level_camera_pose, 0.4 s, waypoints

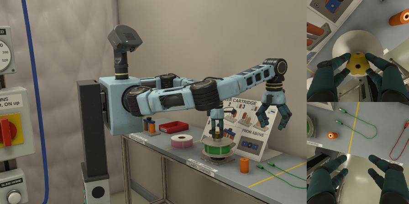R 445 325 1137, 0 100 1, 74 0 -68, 48, tips 19 -32 131, 19 32 131, -19 33 131, -19 -32 131. L 292 448 1446, 0 100 0, -18 0 -98, 29, tips 19 23 130, 19 -23 131, -19 -23 131, -19 24 131. Base. Camera 583, -1 18 98, 100 5 0
R611581534500600501574500432048t500500500i500500500m500500500r500500500 L573612612500600500482500402029t500500500i500500500m500500500r500500500 B500500500

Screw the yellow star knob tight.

R611581534500600501574500432049r500499500 L573612612499600500405499470014t499486496i500523491m500524490r500474490
